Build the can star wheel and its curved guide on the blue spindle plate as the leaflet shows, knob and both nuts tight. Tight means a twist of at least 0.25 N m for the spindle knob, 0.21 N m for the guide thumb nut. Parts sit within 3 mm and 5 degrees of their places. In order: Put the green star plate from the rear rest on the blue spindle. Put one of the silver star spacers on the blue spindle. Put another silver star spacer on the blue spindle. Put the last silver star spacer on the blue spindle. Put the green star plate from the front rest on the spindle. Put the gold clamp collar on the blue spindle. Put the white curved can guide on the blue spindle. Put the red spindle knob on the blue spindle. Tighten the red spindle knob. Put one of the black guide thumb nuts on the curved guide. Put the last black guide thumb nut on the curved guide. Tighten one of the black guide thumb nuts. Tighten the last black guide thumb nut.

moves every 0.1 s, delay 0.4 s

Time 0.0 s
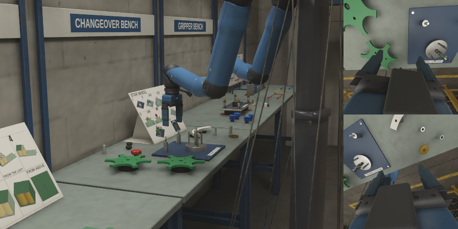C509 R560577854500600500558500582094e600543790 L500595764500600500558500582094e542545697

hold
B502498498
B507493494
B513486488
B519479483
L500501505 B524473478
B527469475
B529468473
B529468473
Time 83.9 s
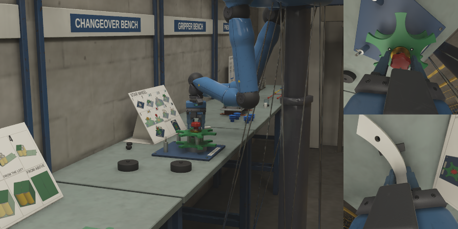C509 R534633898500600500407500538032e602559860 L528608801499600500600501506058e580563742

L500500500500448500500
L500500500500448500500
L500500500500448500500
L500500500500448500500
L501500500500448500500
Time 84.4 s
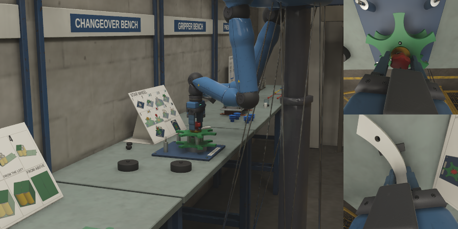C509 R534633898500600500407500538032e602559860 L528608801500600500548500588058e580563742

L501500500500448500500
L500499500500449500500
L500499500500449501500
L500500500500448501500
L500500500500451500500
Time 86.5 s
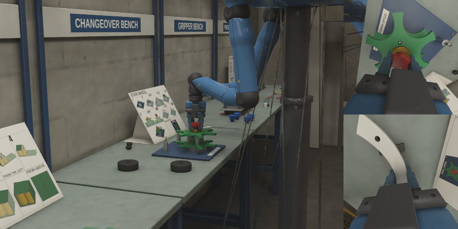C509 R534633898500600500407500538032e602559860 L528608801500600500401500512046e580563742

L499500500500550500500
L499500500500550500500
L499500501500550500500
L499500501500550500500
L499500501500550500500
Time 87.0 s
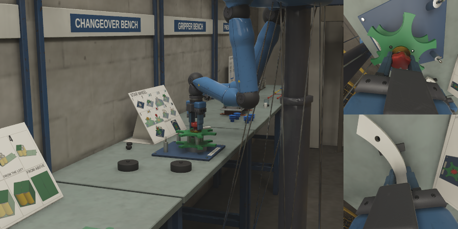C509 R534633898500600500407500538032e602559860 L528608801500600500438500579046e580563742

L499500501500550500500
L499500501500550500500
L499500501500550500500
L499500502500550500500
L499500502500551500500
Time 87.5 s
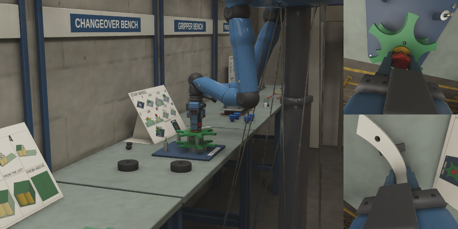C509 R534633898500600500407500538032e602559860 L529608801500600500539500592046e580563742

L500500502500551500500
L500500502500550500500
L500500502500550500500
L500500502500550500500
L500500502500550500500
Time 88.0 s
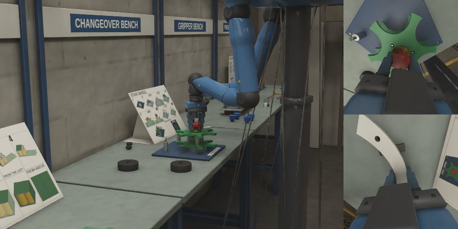C509 R534633898500600500407500538032e602559860 L528608801500600500598500520046e580563742

L501500502500550500500
L501500502500547500500
L501500502500530500500
hold
L500500501
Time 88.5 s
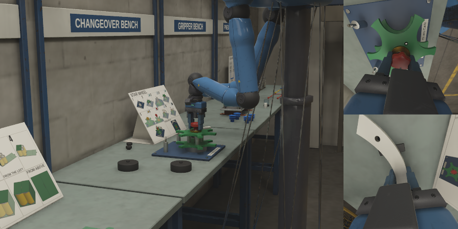C509 R534633898500600500407500538032e602559860 L528608801500600500572500431046e580563742

hold
L500500501500501500512
hold
hold
hold
hold
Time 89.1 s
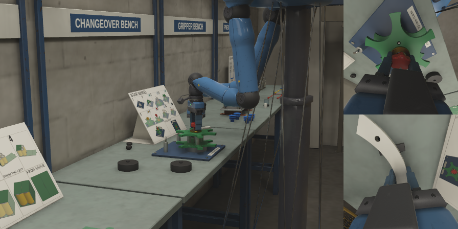C509 R534633898500600500407500538032e602559860 L528608801500600500536500407046e580563742

hold
R500498500 L500495500
R500496500 L500489500
R500493500 L500482500
R500489499 L500478498
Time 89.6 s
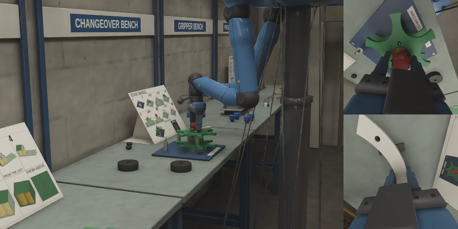C509 R534633898500600500407500538032e602559860 L528608801500600500535500406058e580563742

R498479496 L499480493500496500500
R495470490 L497485487500490500497
R490469479 L495491480500486500500
R486472469 L493495476500484500500
R483477463 L492499472499483500500
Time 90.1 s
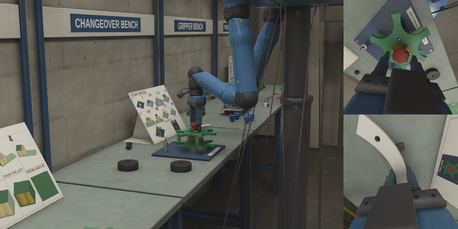C509 R534629898500600500407500538032e603560859 L528600801500600500536500407058e579563743

R480483459 L491501470499482500500
R479489458 L492503473500483500500
R479492457 L494504478500485500500
R479493457 L496506484499489500500
R480493457 L497507490499494501500
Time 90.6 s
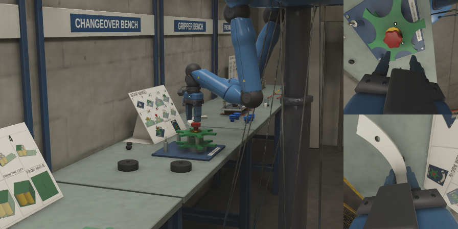C509 R527614883500600500407500538032e602560855 L524596788500600500561500421055e584562742

R479492457 L498505495500497501500
R479492457 L500502498500499500500
R479493457
R480493457
R480494457
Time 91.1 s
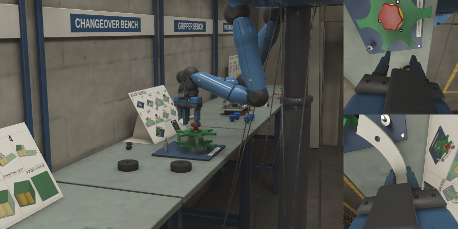C509 R515610859501600500407500538032e594558850 L522599779500600500577500436055e590561744

R479495457
R479497457
R480501458
R484509465500499501500
R488514474
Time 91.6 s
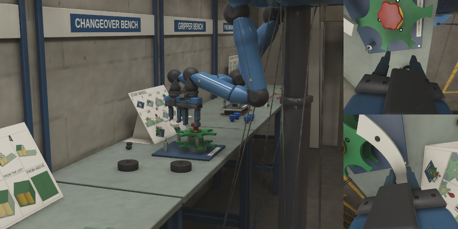C509 R503606835501600500407500538032e583552842 L522600778500600500577500436055e591561744

R493514485
R497510495
R500506500499500500500
hold
hold
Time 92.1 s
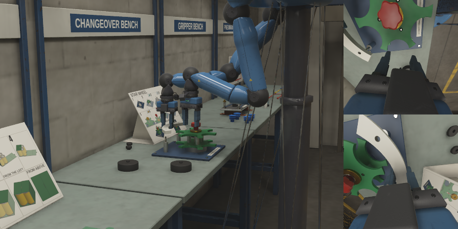C509 R494611815500600501407500537032e572544833 L522600778500600500577500436055e591561744

hold
R501502499
R501505499
R501507499
R500507500
R500509500
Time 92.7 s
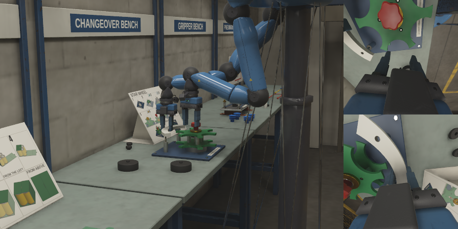C509 R493613815500600500407500537032e571543832 L522600778500600500577500436055e591561744

R501512500
R500511500
R500509499
hold
R501501500
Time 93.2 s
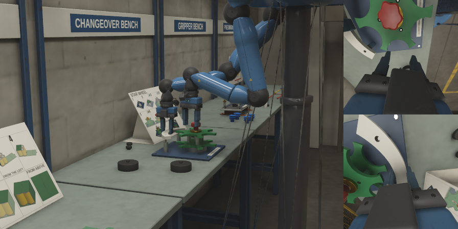C509 R494617815500600500407500537032e570542832 L522600778500600500577500436055e591561744

hold
hold
R500500500500500500514
hold
hold
hold
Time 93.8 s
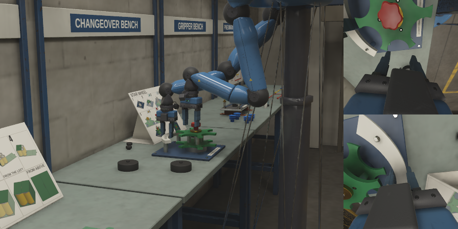C509 R494621815500600500407500537032e569541831 L522600778500600500577500436055e591561744

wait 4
R500498500
R500495500
R500491500
R501486501500501500500
R505478506500507500500
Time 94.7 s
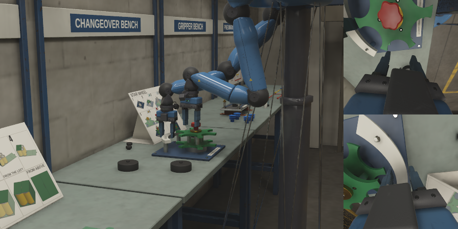C509 R494621815500600500407500537046e569541831 L522600778500600500577500436055e591561744

R509473513500513500500 L499500501
R513478518500515500500 L495501504501498500500
R516487521500515500500 L489502509502495501500
R517493524500516500500 L478505517503492502500
R518496527500517499500 L468508524504488502500
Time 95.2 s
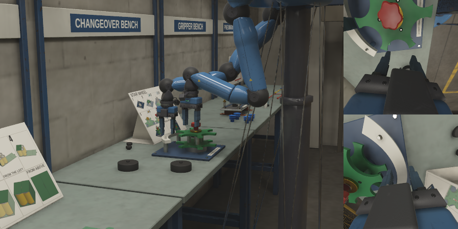C509 R494614816500600500409500542046e572544832 L522600778500600500577500436055e591561744

R521499530500518499500 L461509529506486502500
R523501533500518500500 L458510532507485502500
R525503536500518500500 L458510533507484502500
R527503538500518499500 L458509533508484501500
R527503538500517499500 L458509532508484501500
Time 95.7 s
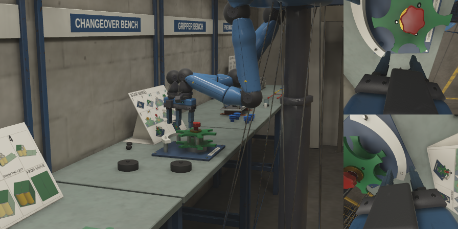C509 R503607828500600500426500567046e582552839 L512602786498600504584504446055e582563748

R526504538501517500500 L458510532508484501500
R525504536501517500500 L458510533508484500500
R523503533500515499500 L457510533508484500500
R517502524500511499500 L457510532508485500500
R510501514500507500500 L458509532509485500500
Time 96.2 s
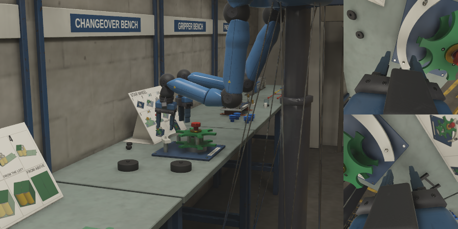C509 R517608848500600499453501588046e597559846 L489608804493598517596511475055e563564758

R504501506 L460510531509484499500
R501500501 L463511529509484498500
L467511525510485498500
R500500500 L471512522510485498500
L475517519508488498500
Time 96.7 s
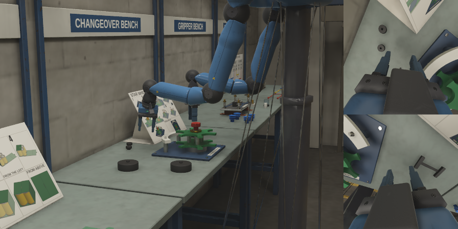C509 R528610863500600499476501597046e606562849 L465614822487595528599511507055e543560768

L478521516506491499500
L486519510504493499500
L494514505503495499500
L499507501
L501502499
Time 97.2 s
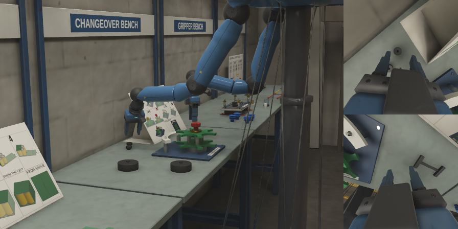C509 R528610864500600499477500597046e606562849 L447622836482590540594503535055e527551777

hold
hold
L501507500
L502513500
L502515500
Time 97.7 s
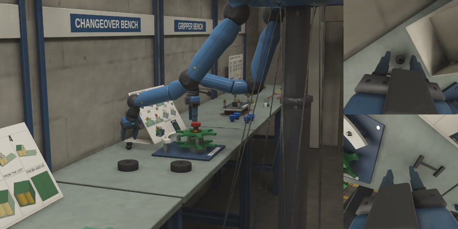C509 R528610864500600499476500597046e606562849 L443628839481588542591500542055e520546780

L501513500
L501508500
hold
hold
L500499499500500500460
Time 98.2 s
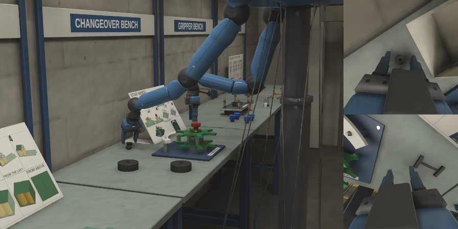C509 R528610864500600499476501597046e606562849 L444633839480588542591500542055e518544781

L500499499500500500460
L500500500500500500460
hold
L500499500500500500460
L500499500500500500471
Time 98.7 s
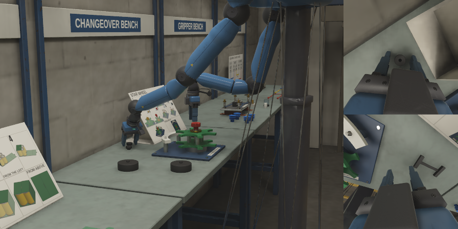C509 R528610864500600499476501597046e606562849 L444635839480588542591500542055e517542782

hold
hold
hold
hold
hold
L500494500
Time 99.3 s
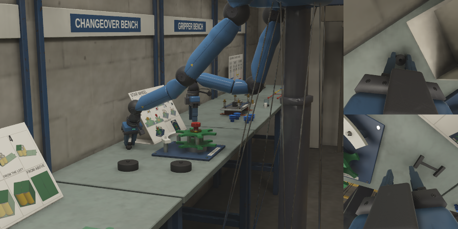C509 R528610864500600499476501597046e606562849 L444635839481588542591500542029e516542782

L500486500
L504476498500501500500
L510468496500502500500
L522469490500503500500
L532473485500504500500
L539480482500504500500
L544487482500504500500
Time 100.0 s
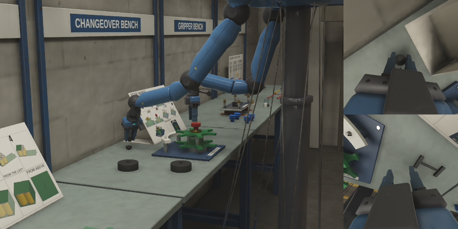C509 R528610864500600499476501597046e606562849 L445627838481588542591500541029e522547779

L547492484500503499500
L548493489500503499500
L549493496500504500500
L550493502501504500500
L550493507501503499500
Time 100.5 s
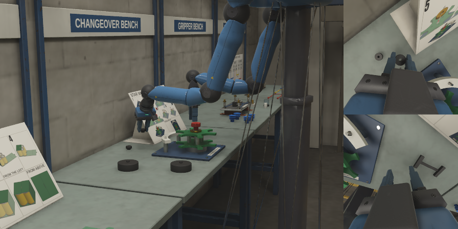C509 R528610864500600499476501597046e606562849 L462615830483589543593501536029e543560768

L548493512500503499500
L544496513500504499500
L539499512500504499500
L527502508
L515504505501501500500
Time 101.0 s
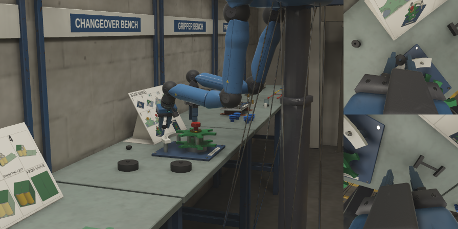C509 R528610864500600499476501597046e606562849 L492611829486588544595500530029e564564758

L506504502
hold
L500500500
hold
hold
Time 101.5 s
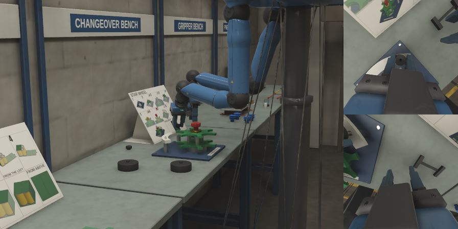C509 R528610864500600499476501597046e606562849 L507611834488588545597500526029e572564752

hold
L500499500
hold
L500499501
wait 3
L501503498
L501505497
